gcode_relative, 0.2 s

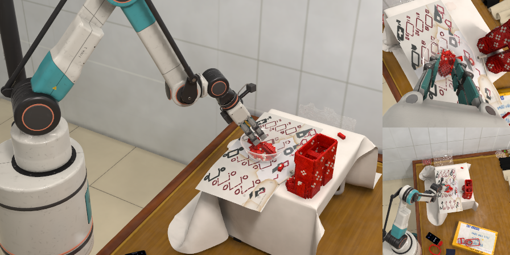R 701 49 366, 56 3 -83, 6 -100 1, 37. Camera 121 -1487 1449, 19 82 -55, 97 -24 -1

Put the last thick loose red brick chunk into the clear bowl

G91 G1 X0.2 Y-0.8 Z-3.6 A0.4 B0.0 C0.0 S49.8
